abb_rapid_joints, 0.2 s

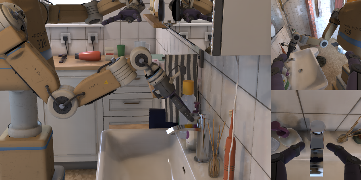R joints 31 0 -1 94 1 -85 91, 586 -281 1045, 64 -1 -77, -2 -100 -1, 47, tips 0 -32 146, 0 32 147. L joints 84 45 -60 81 -70 63 129, 386 142 1304, -29 -94 -19, -95 31 -10, 126, tips 0 75 146, 0 -74 147. Torso joints 618. Camera 363 -1427 1426, 5 97 -25, 100 -5 0
T_ROB_R: MoveAbsJ [31.2,0.4,-0.7,94.3,1.3,-85.3,90.7], vmax, fine, tool0;
T_ROB_R: g_MoveTo 47.0;
T_ROB_R: Set_thumb [0.0,-32.0,145.6];
T_ROB_R: Set_index [0.0,31.6,146.6];
T_ROB_L: MoveAbsJ [83.9,45.4,-59.6,80.7,-70.1,63.0,129.1], vmax, fine, tool0;
T_ROB_L: g_MoveTo 126.1;
T_ROB_L: Set_thumb [0.0,74.6,146.0];
T_ROB_L: Set_index [0.0,-74.1,146.5];
Set_torso [617.7];

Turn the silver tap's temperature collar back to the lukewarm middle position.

T_ROB_R: MoveAbsJ [30.2,0.6,-1.0,100.5,2.4,-90.4,89.7], vmax, fine, tool0;
T_ROB_R: Set_index [0.0,31.6,146.7];
T_ROB_L: MoveAbsJ [83.9,45.4,-59.5,80.8,-70.1,62.9,129.2], vmax, fine, tool0;
